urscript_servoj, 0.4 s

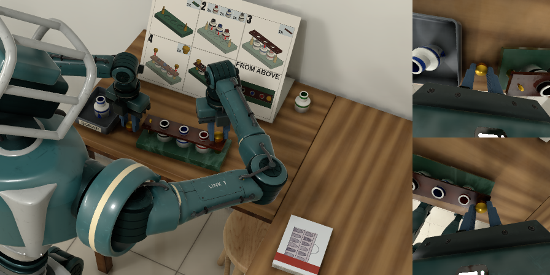R joints 72 33 -74 87 74 -96 9, 509 -159 90, -1 -1 -100, 68 -74 0, 26. L joints 65 26 -78 92 67 -91 63, 461 89 25, 0 0 -100, 0 -100 0, 26. Torso joints 361. Base. Camera -505 -719 1412, 56 33 -76, 52 -85 2
servoj([1.2504, 0.5680, -1.2847, 1.5219, 1.2943, -1.6745, 0.1608]) # right
rq_move(196) # right
servoj([1.1268, 0.4599, -1.3634, 1.6100, 1.1761, -1.5864, 1.1074]) # left
rq_move(196) # left
set_torso([0.361])
set_base([0.000, 0.000, 0.0000])

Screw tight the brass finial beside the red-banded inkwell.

servoj([1.2095, 0.5570, -1.2225, 1.5178, 1.2608, -1.7091, 0.7264]) # right
rq_move(202) # right
rq_move(205) # left
